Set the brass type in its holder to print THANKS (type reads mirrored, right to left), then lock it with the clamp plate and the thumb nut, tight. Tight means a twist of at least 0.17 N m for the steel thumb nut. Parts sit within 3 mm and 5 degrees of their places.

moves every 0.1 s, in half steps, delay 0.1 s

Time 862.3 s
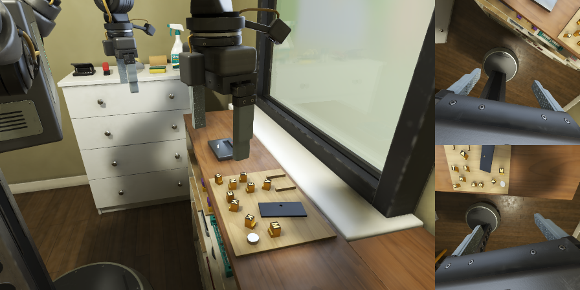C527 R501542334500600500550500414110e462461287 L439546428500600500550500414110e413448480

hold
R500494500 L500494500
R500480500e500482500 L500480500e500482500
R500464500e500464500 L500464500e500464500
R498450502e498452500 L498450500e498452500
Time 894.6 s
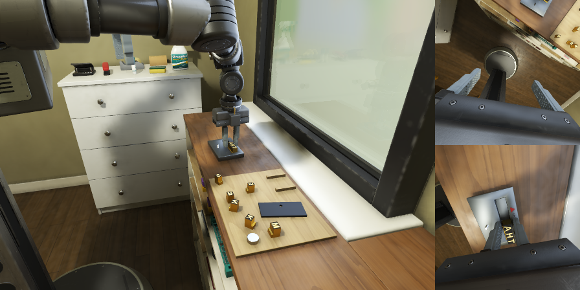C527 R510601446500600500595500531025e498504393 L439528428500600500550500414110e414430480

hold
R500496500
R500482500
R500464496e506468492
R499442486
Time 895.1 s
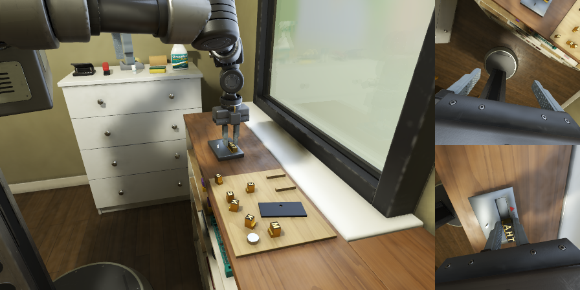C527 R511599446500600500595500531024e499503392 L439528428500600500550500414110e414430480

R498432464500502500500
R500442424500510500500
R499464386500520500500
R500484364500532502500e536484366
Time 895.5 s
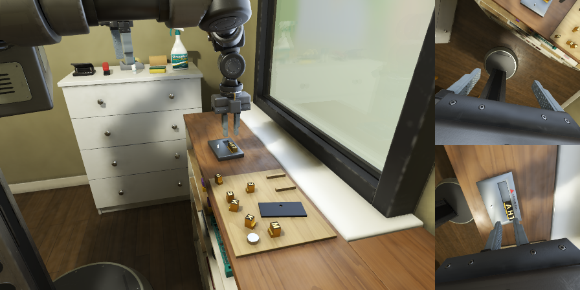C527 R510588438500600500596500529024e503494383 L439528428500600500550500414110e413430480

R499494360500540502500
R496500362500544502500
R496502364498546500500
R500502364498546500500
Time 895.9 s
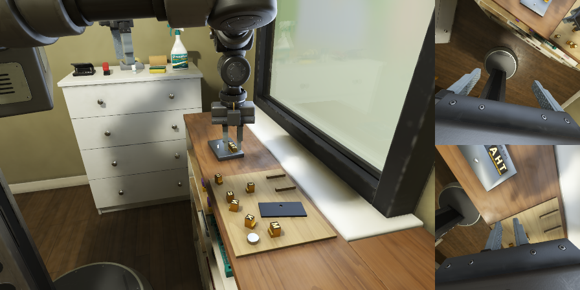C527 R510586407500600501600500499024e509492354 L439528428500600500550500414110e413430480

R500502364500544502500e486498365
R500504376500536502500
R499510390500526502500
R500520416
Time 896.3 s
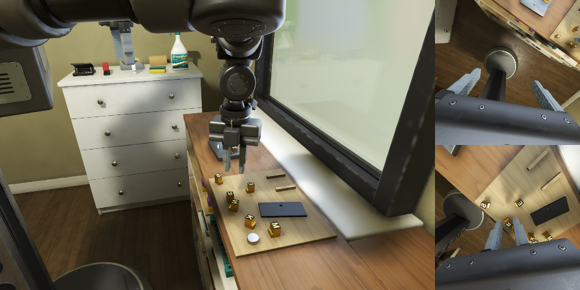C527 R511586380500600500596500471024e507493328 L439528428500600500550500414110e413430480

R501528442498504500500
R499530470
R499526488
R498516498
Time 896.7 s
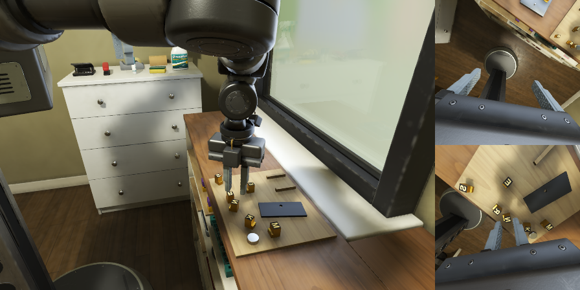C527 R511592369500600500594500467024e504496316 L439528428500600500550500414110e413430480

R500508500
R500502502
hold
hold
R500500500
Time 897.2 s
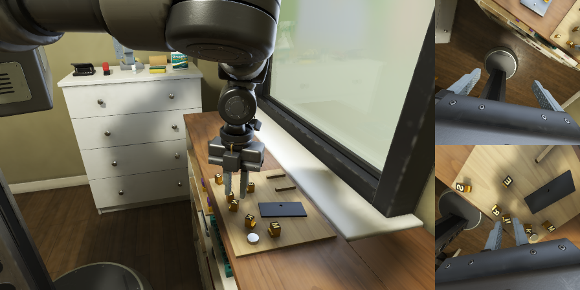C527 R510594369500600500594500467024e504498316 L439528428500600500550500414110e413430480

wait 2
R500500500500500500505
R500508500
R500518500
R500524500500500500497
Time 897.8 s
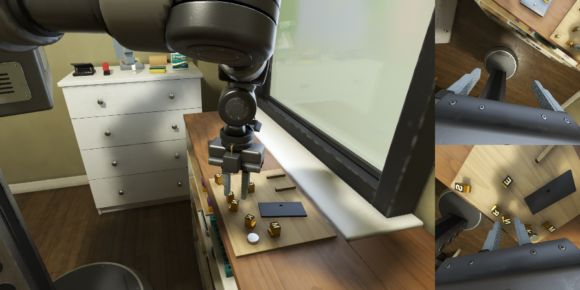C527 R511595369500600500594500467029e504498316 L439528428500600500550500414110e413430480

R500526500
R500522500
R498516500
R498508502
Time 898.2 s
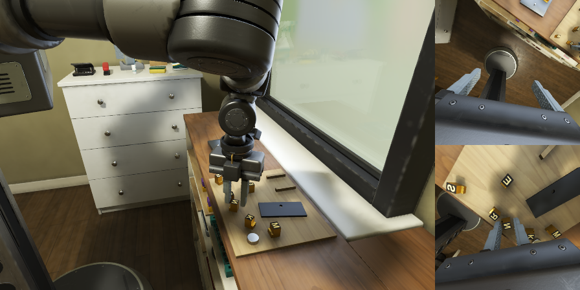C527 R511600369500600500594500467026e504501317 L439528428500600500550500414110e413430480

R500504502
hold
hold
R500500500500498500482
hold
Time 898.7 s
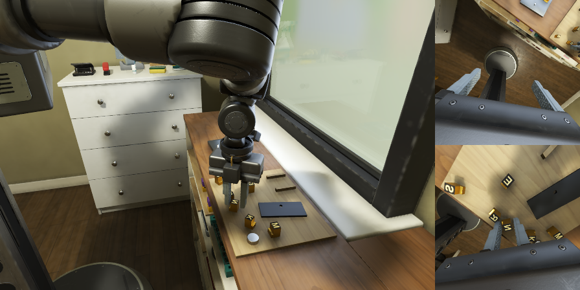C527 R511601369500600500594500467026e504502317 L439528428500600500550500414110e413430480

R498500500500500500500
hold
hold
hold
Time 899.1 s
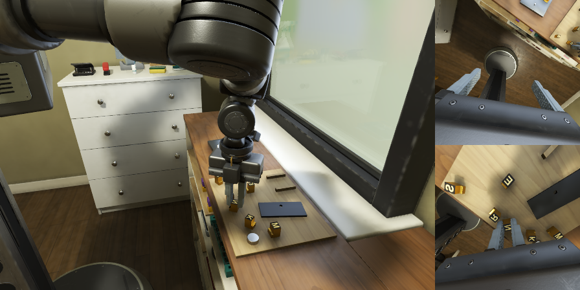C527 R510601369500600500595500468015e504502317 L439528428500600500550500414110e413430480

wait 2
R500484500
R500466502
R501442516e504462504
R498432534
R499440568500492500500
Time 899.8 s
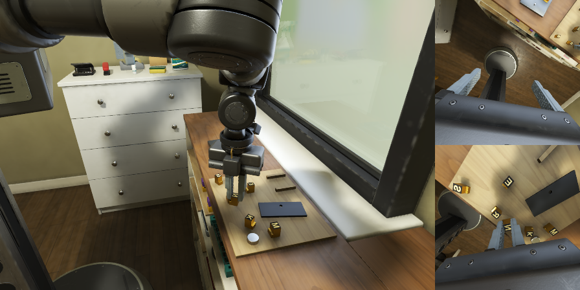C527 R511594370500600500595500467015e504498317 L439528428500600500550500414110e413430480

R498462596500484500500
R499484614500474500500
R498496622500468500500e518494623
R498500620500466500500e512492619
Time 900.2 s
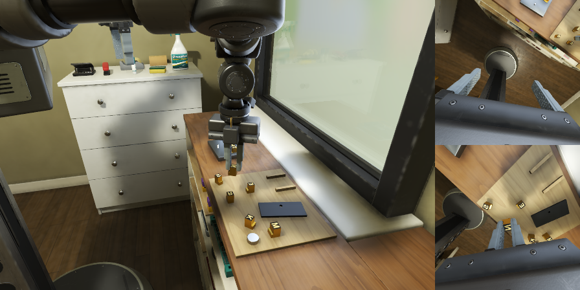C527 R510586388500600500597500478015e508493332 L439528428500600500550500414110e413430480

R498498618500464500500
R497498616500464500500
R497502616500464498500
R501498618502464498500
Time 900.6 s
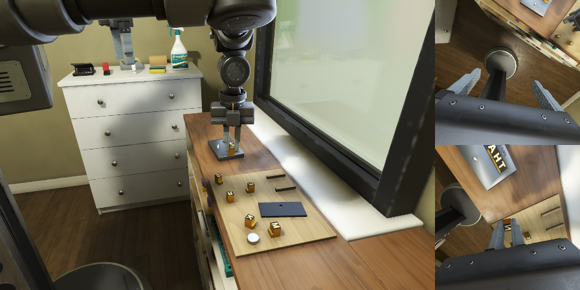C527 R510586412499600499600501503015e509492357 L439528428500600500550500414110e414430480

R501498616502466500500
R499502612500472500500e467496613
R497508606500478498500
R500518586
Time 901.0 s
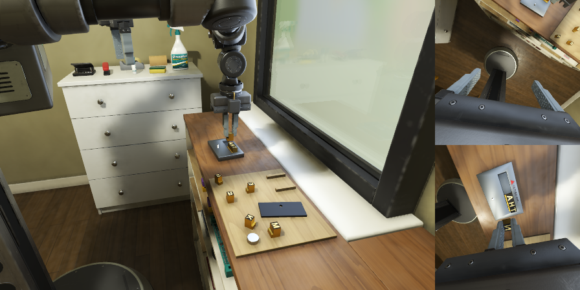C527 R509586436499600499596501526015e504493381 L439528428500600500550500414110e414430480

R499526562
R500530534502500500500
R501526514
R500518502
